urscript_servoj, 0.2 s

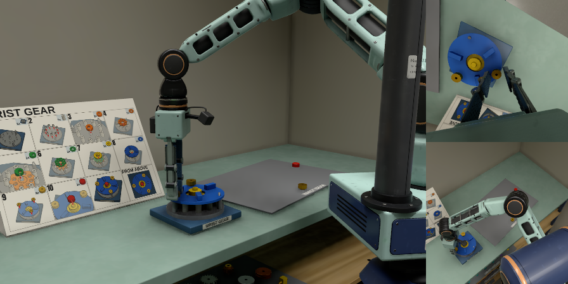R joints -28 47 50 96 -42 57 -162, 273 461 89, 0 0 -100, -96 27 0, 37. Torso joints 381. Base. Camera -691 492 386, 97 -12 -19, -12 -99 0
servoj([-0.4813, 0.8187, 0.8757, 1.6781, -0.7290, 1.0020, -2.8270])
rq_move(187)
set_torso([0.381])
set_base([0.000, 0.000, 0.0000])

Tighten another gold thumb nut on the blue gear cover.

servoj([-0.4812, 0.8182, 0.8750, 1.6785, -0.7281, 1.0013, -2.8251])
